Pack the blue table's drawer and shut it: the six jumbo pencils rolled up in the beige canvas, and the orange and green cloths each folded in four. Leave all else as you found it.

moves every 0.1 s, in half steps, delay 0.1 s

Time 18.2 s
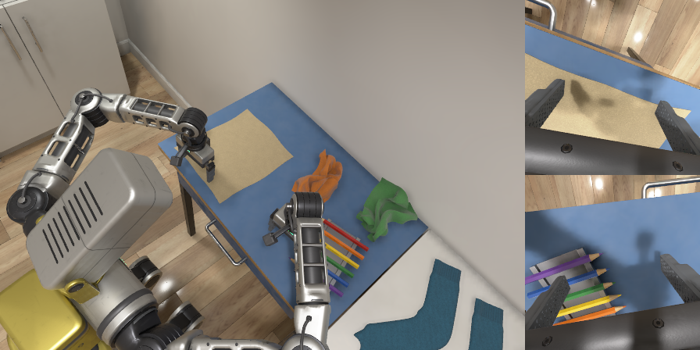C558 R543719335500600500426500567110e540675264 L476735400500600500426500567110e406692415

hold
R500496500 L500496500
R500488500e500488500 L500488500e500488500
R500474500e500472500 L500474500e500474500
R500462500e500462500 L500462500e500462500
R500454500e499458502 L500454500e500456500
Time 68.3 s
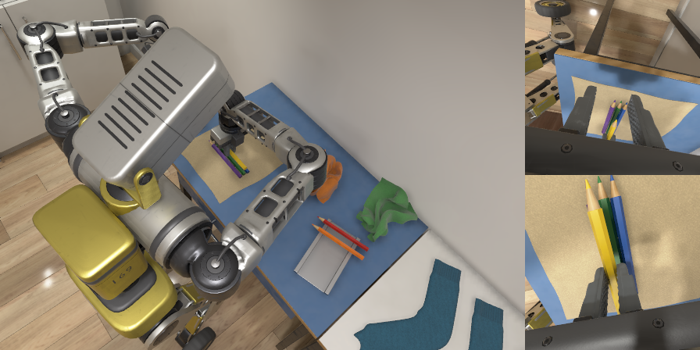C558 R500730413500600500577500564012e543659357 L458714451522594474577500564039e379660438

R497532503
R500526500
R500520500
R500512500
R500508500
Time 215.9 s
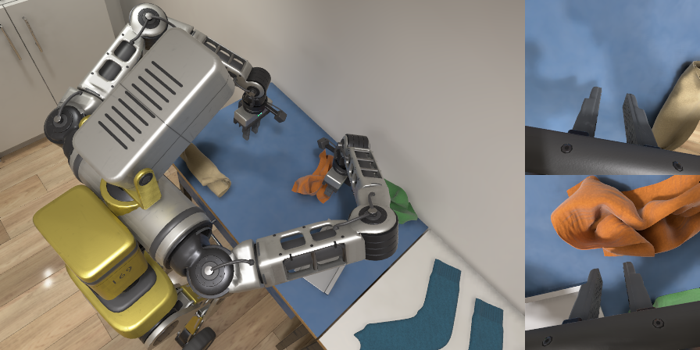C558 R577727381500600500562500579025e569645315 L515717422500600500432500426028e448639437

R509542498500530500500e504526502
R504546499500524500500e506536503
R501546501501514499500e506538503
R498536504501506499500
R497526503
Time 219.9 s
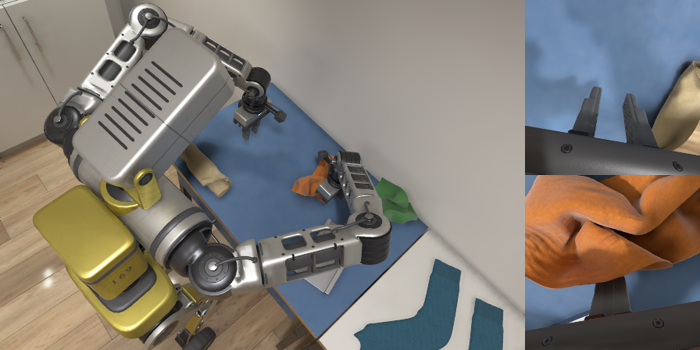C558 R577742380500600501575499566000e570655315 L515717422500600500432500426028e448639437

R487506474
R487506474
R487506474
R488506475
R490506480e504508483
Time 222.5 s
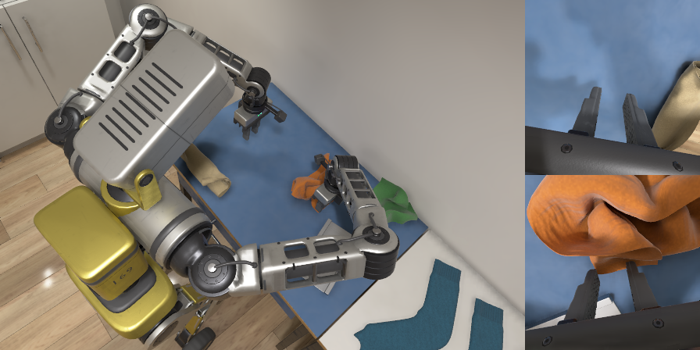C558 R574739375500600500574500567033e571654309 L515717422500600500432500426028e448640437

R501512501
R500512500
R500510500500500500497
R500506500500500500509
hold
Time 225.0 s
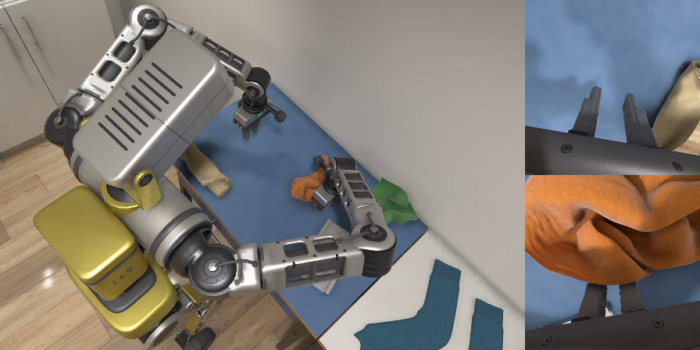C558 R574742376501600501574499568015e571656311 L515717422500600500432500426028e448640437

hold
R499508499500500500496
hold
hold
hold
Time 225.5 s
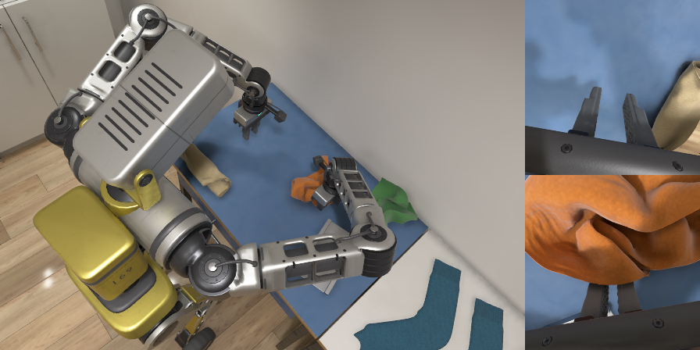C558 R574742376500600501574499568011e571656311 L515717422500600500432500426028e448640437

R500508497499500501497
hold
hold
hold
R500508497500500500497
hold
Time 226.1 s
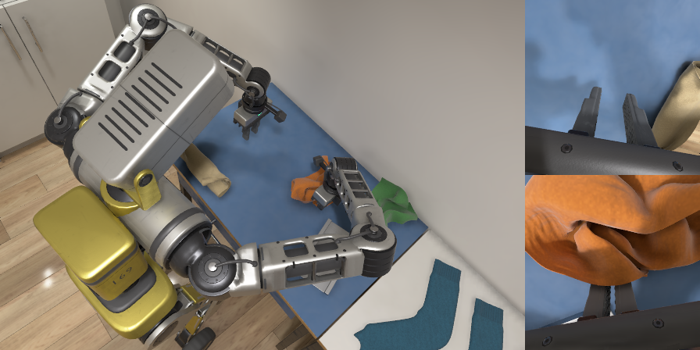C558 R574742376500600501574500568002e571656310 L515717422500600500432500426028e448640437

R500508497497500500505
hold
R499508499500500500495
R499508499500500500500
hold
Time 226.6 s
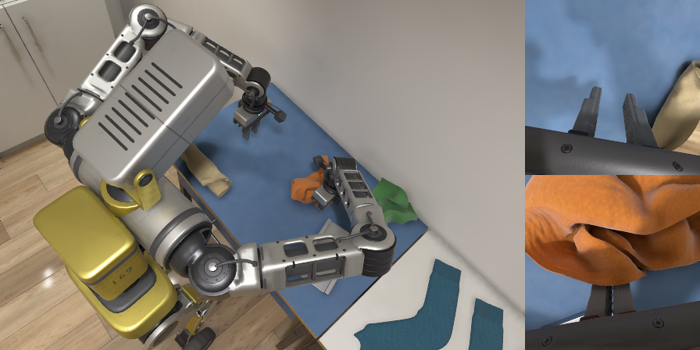C558 R574742376500600501574499568002e571656310 L515717422500600500432500426028e448640437

hold
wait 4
R500496494
R499484490
R498466483501500501500
R494456473504500504500
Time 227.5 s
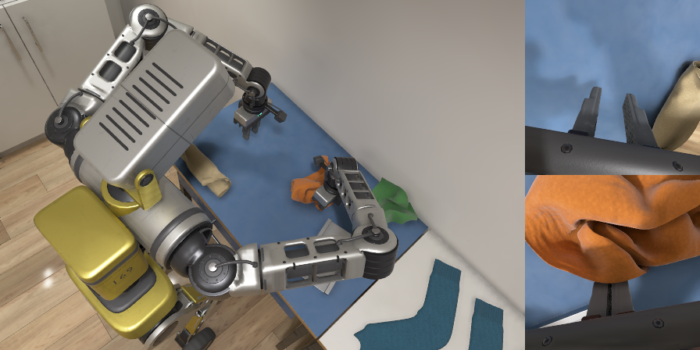C558 R574739375500600500574500568002e571655309 L515717422500600500432500426028e448640437

R490456466505500506500
R488460460507500507500
R486462458507500507500
R486464458507500507500
R486464458508500509500
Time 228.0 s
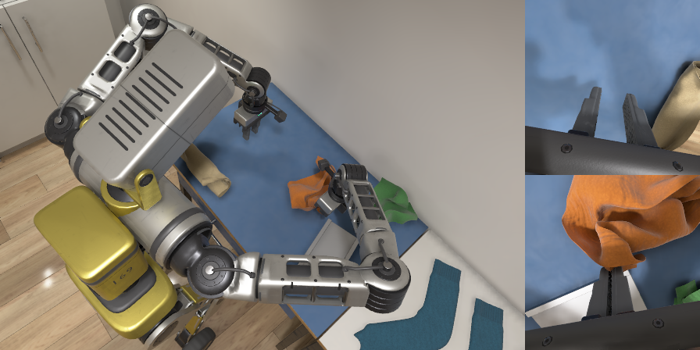C558 R571726363494600508574499568002e571651290 L515717422500600500432500426028e448640437

R485464457508500509500
R485462457507500507500e486496437
R488464460507500507500
R490474468505500506500
R494482478504500504500
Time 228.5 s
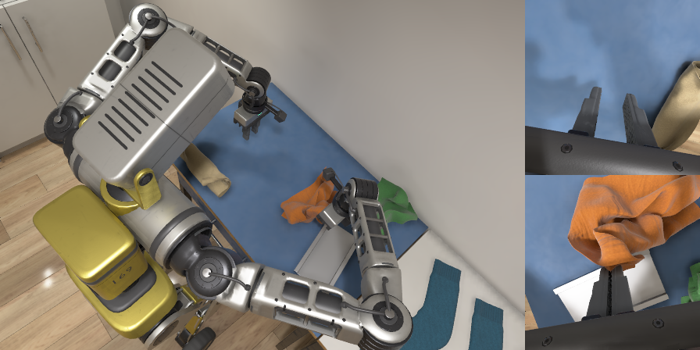C558 R567717352487598515574499568002e567652273 L515717422500600500432500426028e448640437

R496490490
hold
hold
hold
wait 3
R497488503
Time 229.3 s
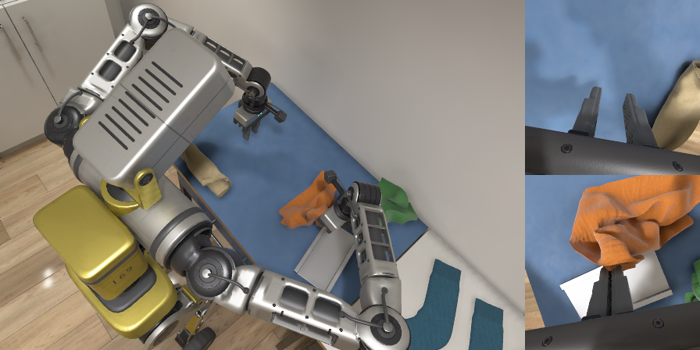C558 R567716351486598516574500568002e567652271 L515717422500600500432500426028e448640437

R494470508501500501500
R489450515503500503500
R485436519504500504500
R485430522504500504500
R485430522504500504500
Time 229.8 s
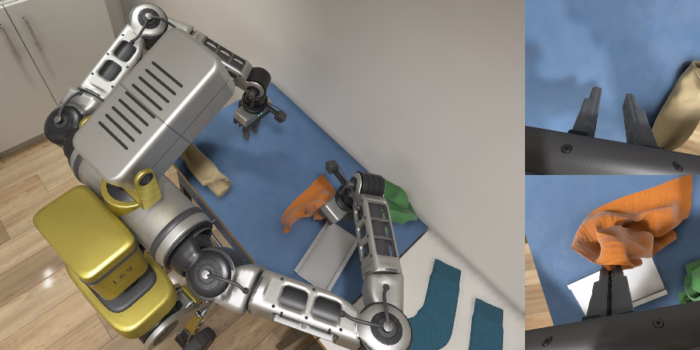C558 R564703354484597518574500568002e567649273 L515717422500600500432500426028e448640437

R482430522504500504500e499472514
R482430522504500504500e499470517
R481430523504500504500e499472517
R479432525504500504500e499472520
R475432526505500506500
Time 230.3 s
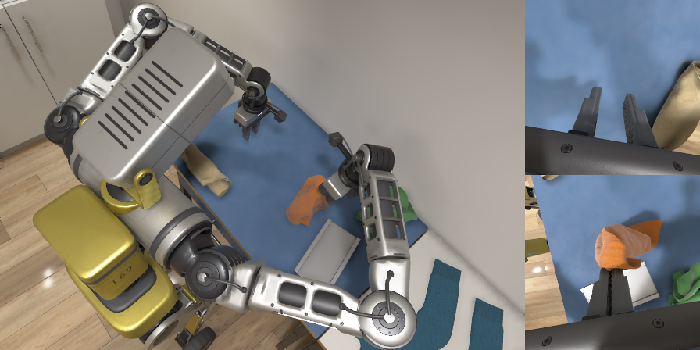C558 R559684361480596522574500567002e567641278 L515717422500600500432500426028e448639437

R473432527505500506500
R473434527507500505500
R472436528508500506500
R470438530507500507500
R469438531505500506500e492468527
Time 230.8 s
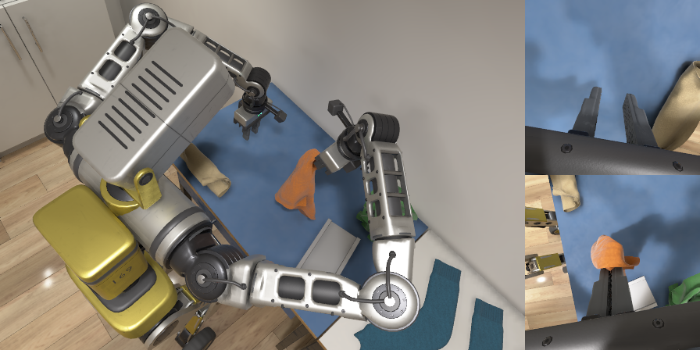C558 R552667367476593527574500567002e566635283 L515717422500600500432500426028e448639437

R466438531507500505500e489466526
R468436530508500506500e489470526
R468436530507500507500e490472528
R468438530507500507500e489472529
R466438531507500505500
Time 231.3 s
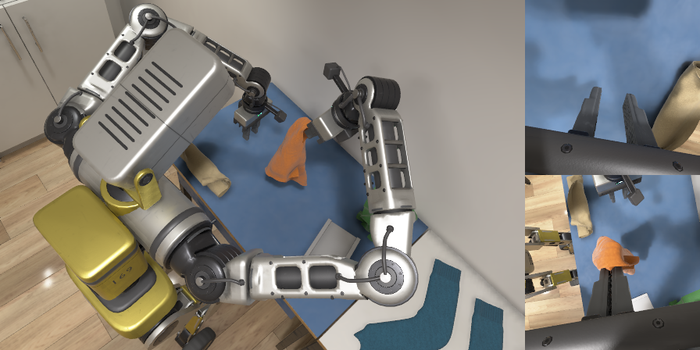C558 R542648377470589533574500568002e563625293 L515717422500600500432500426028e448639437

R469440528507500505500
R475454523505500506500
R484470515
R493484507
hold
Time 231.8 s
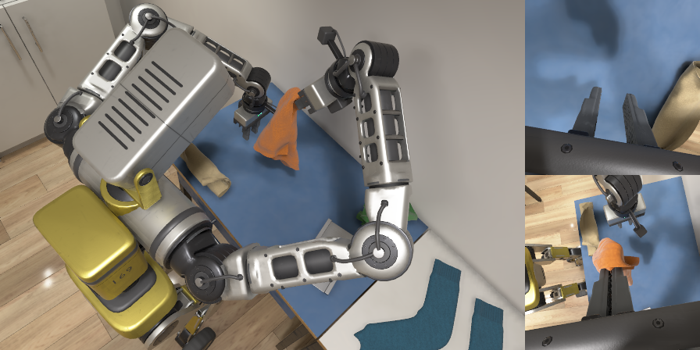C558 R536635383466587536574500568002e560620299 L515717422500600500432500426028e448639437

R500500500
hold
hold
hold
hold
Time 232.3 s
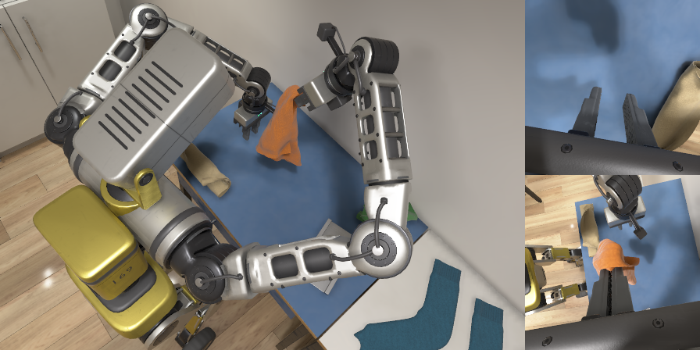C558 R535635383466587537574500568002e560620299 L515717422500600500432500426028e448639437

hold
hold
hold
hold
E500495
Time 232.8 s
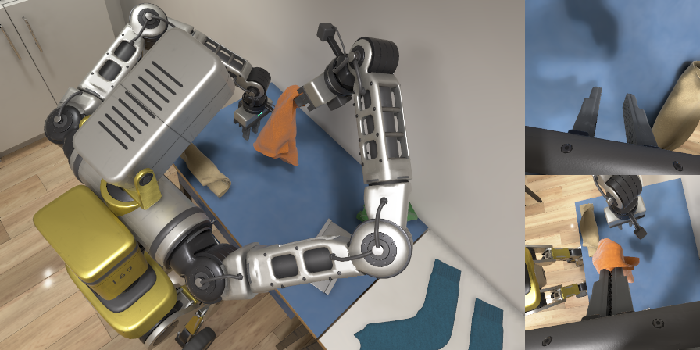C558 R535635383466587536574500568002e560620299 L515717422500600500432500426028e448640437

E500476
E500448
E500425
E500422
E500442
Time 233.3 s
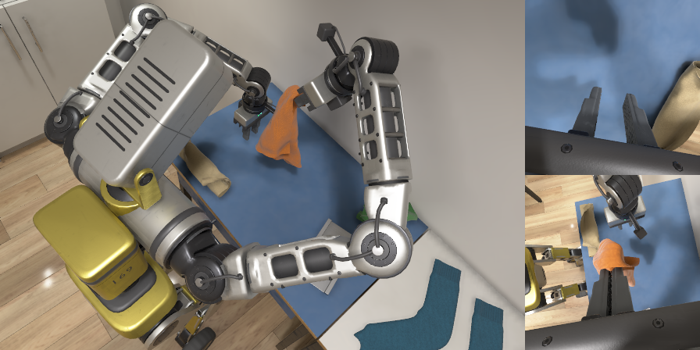C558 R536635383466587536574500568002e560620299 L515717422500600500432500426028e448640437

hold
hold
hold
hold
hold
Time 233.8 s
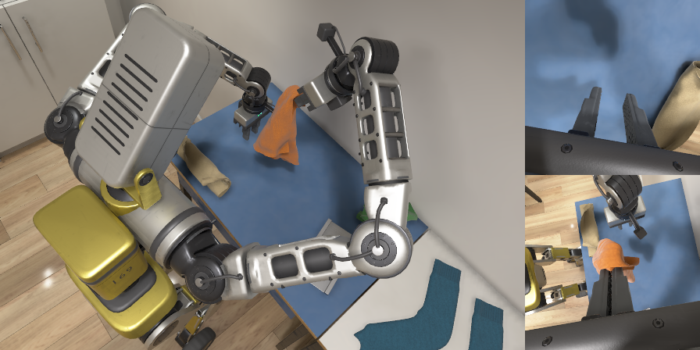C558 R536635383466587536574500568002e560620299 L515717422500600500432500426028e448640437

hold
hold
hold
hold
hold
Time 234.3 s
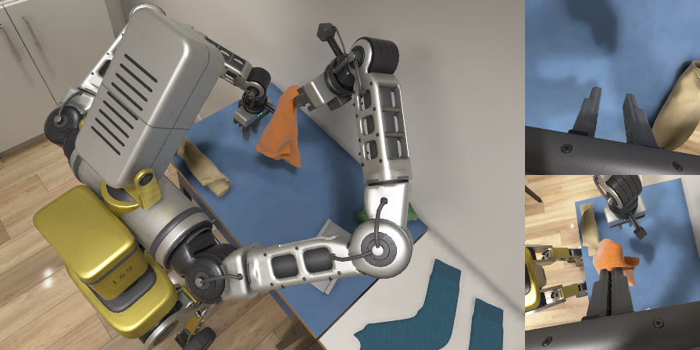C558 R536635383466587536574500568002e560620299 L515717422500600500432500426028e448640437

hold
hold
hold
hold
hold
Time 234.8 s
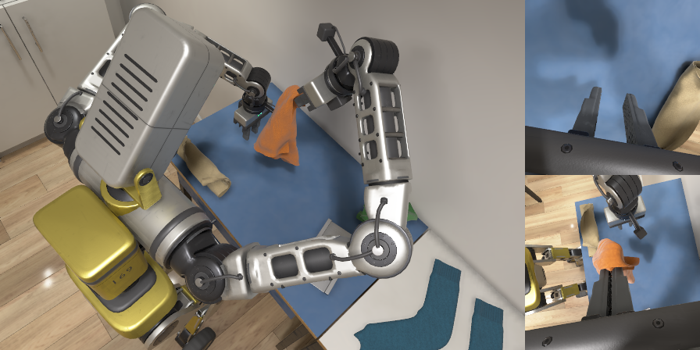C558 R536635383466587536574500568002e560620299 L515717422500600500432500426028e448640437

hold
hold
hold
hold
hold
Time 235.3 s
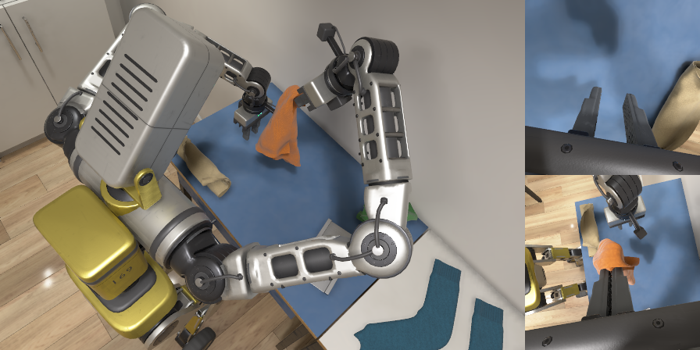C558 R536635383466587536574500568002e560620299 L515717422500600500432500426028e448640437

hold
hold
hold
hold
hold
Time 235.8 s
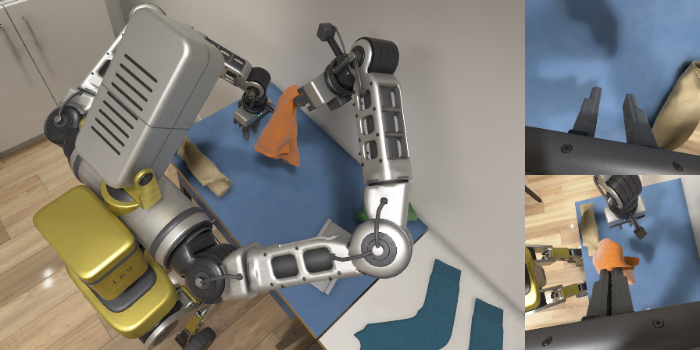C558 R536635383466587536574500568002e560620299 L515717422500600500432500426028e448640437

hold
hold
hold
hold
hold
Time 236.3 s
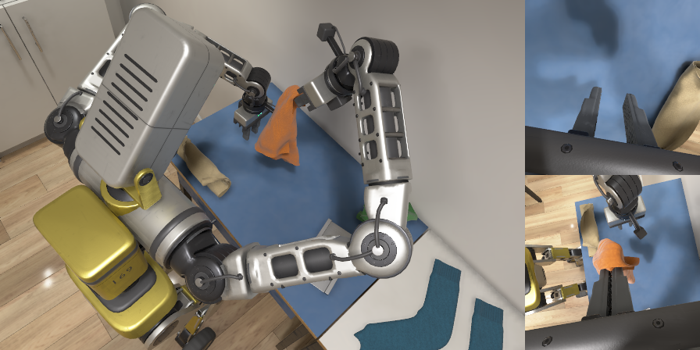C558 R536635383466587536574500568002e560620299 L515717422500600500432500426028e448640437

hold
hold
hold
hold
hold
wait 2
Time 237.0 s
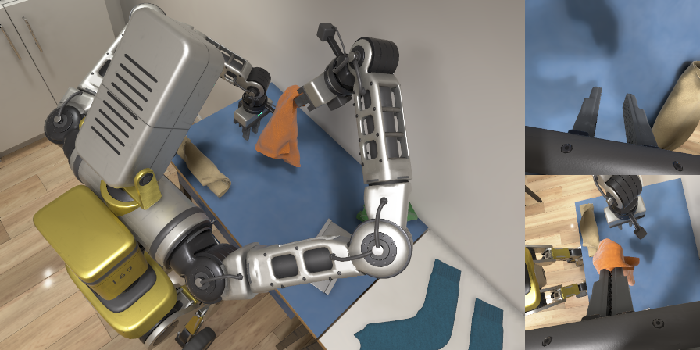C558 R536635383466587536574500568002e560620299 L515717422500600500432500426028e448640437

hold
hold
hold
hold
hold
R500500500500504500500 L500498497499500499500
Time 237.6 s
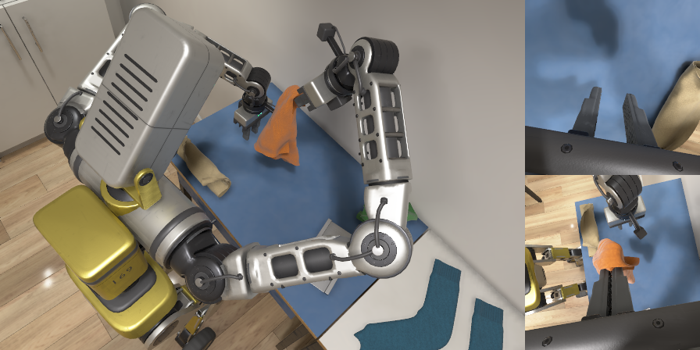C558 R536635383466587536574500568002e560620299 L515717422500600500432500426028e448640437

R501500501500510500500 L500496497497500497500
R501500501500518500500 L499492496496500496500
R500502500500524500500 L499490493495500494500
R501502499500528500500 L500488492493500493500
R503500500499534499500e488486478 L500486492492500491503
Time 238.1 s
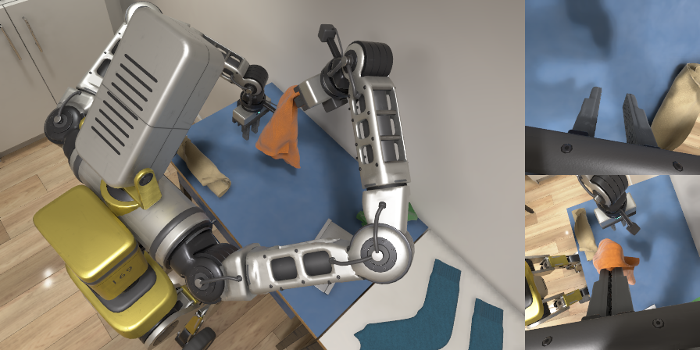C558 R536635383473587542585500553002e559619295 L515715420505600496432500426028e445639438

R503502500499536499500 L499484490491500490500
R500502500499534499500 L498484491491500490500
R501502499499536499500 L499484490492500491500
R501502499499536499500 L500486492492500491500
R501500499499534499500 L499486490492500491500
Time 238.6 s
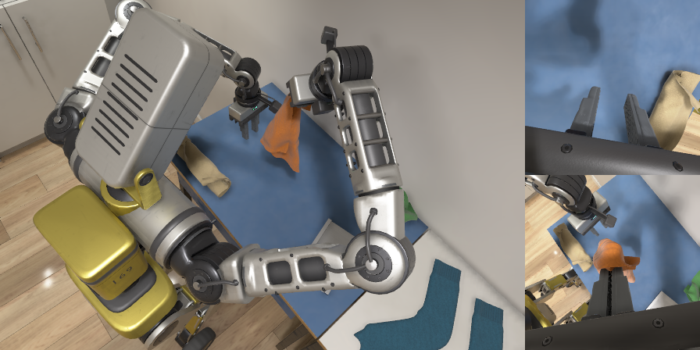C558 R536636383488588547597500524002e556616292 L515711418513599489432501426031e440639440

R503502500497534500500 L499486490490500492503
R503502500499536501500e480478493 L499484490490500492500
R501502499499536501500 L499484490492500491500
R500502500499536499500 L500484492491500490500
R501502501499536499500 L500484492491500490500
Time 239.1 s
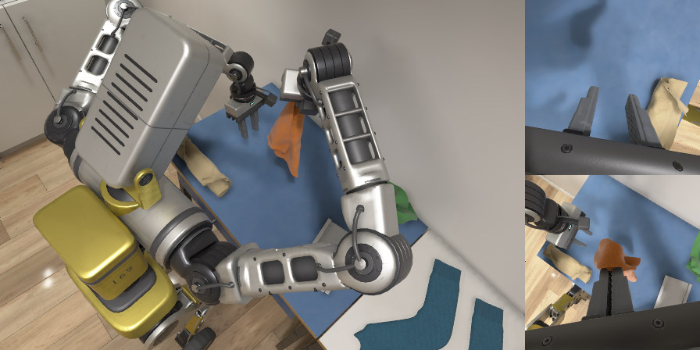C558 R537636382506588546599500487002e551609291 L515706415522595480432500426034e433640443

R503502500499536501500 L498486491492500491500
R503502497499534501500e492490512 L499484490492500491503
R501502499497534500500 L499484490492500491500
R501502501497536500500 L500484492492500491504
R500500500499536501500e488488516 L498484491492500491500
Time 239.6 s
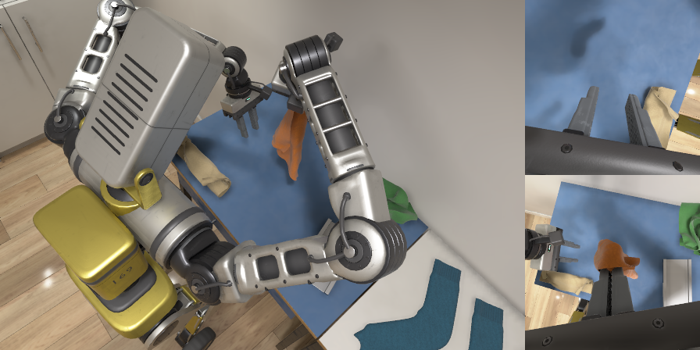C558 R537637383520589540589500455002e547605294 L515702412531591473433500426038e428642444

R501502499499536501500e495496521 L498484491492500491500
R504502499499536501500 L500484492491500490500
R503502500499534501500 L499484490491500490500
R500502500500534500500 L498484489492500491500e483500502
R501502499500536500500 L499484490492500491503e487500501
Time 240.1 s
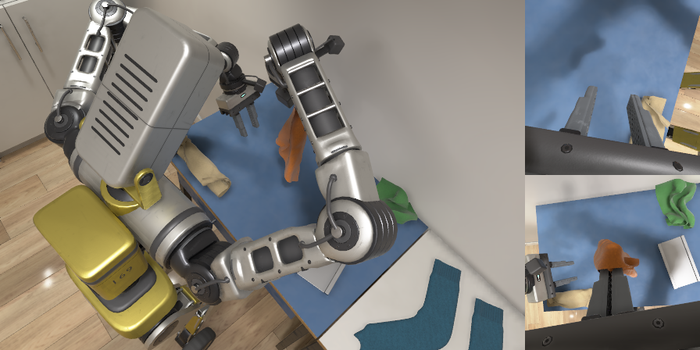C558 R538637382531590530569500428002e543602298 L514697410539585465433501426038e423643445

R503502500499536501500 L499484493492500491500
R501502501499536501500e485490525 L499484490490500492503
R501502499499536501500 L499482490490500492500
R501502499499534501500 L500482492492500491500
R501502499499534501500 L498484491491500490500
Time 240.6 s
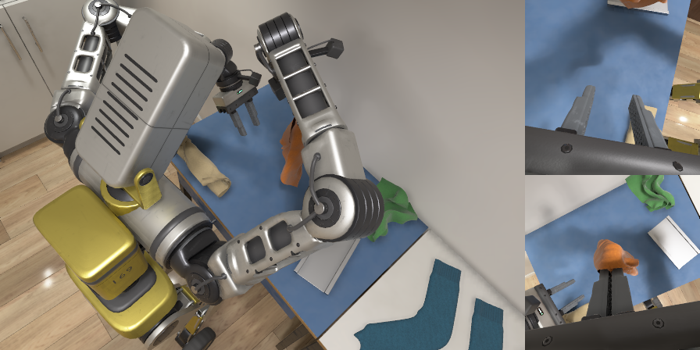C558 R538638382538591518543500410002e539599303 L514693407545580459433500426042e419645446

R503502500499536501500 L498484491491500490500
R503502500499536501500 L499484493492500491500
R500502500501534501500 L500482492492500491503
R501502499501534501500 L499482490492502491500
R501502499500536503500 L498484491492500491500
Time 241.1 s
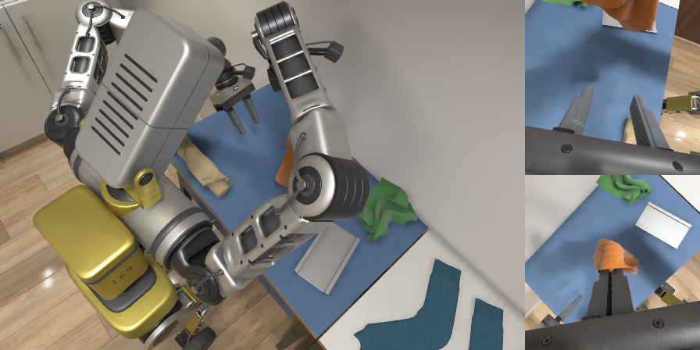C558 R539638382540591503507501400002e533597310 L513688405552571452432500426045e414648446

R503502500499536501500 L498484491491500490500
R501502501500534500500 L499482490491500490503
R501502499501536501500 L499482490492500491500
R501502499500536503500 L498482491492500491500
R503502500500534503500 L499484493492500491500
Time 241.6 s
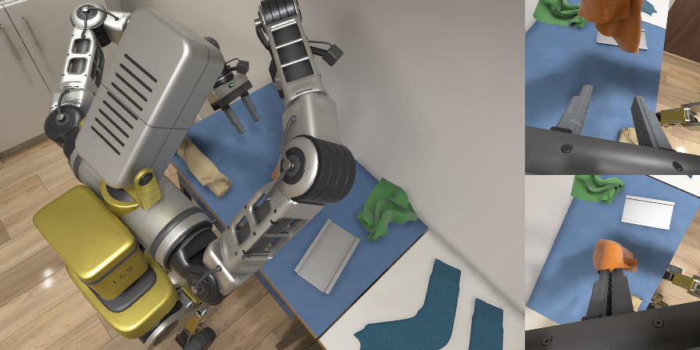C558 R539639382538592491476500403002e530596315 L513683402558563448433500426048e411650447

R503502500500534500500 L499484493492500491500
R501502499500532500500 L498484491492500491500
R500502500501526501500 L499488493493500493500
R501502501501518501500 L500490494496500496500
R501500499500512500500 L500494497497500497500
